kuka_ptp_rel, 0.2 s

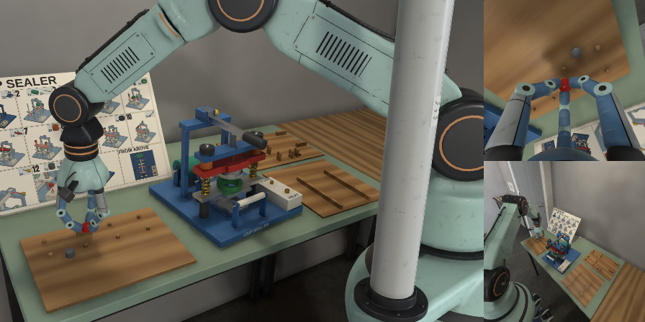R joints -41 53 73 -7 48 22, 447 411 53, 0 0 -100, 92 39 0, 14, tips 0 -14 146, 15 8 146, -12 7 146. Torso joints 280. Base. Camera -325 650 571, 71 -57 -43, -60 -80 7

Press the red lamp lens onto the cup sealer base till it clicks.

PTP_REL {A1 -0.04, A2 -0.48, A3 0.09, A4 0.03, A5 0.40, A6 -0.02}
GRIP(0.0)
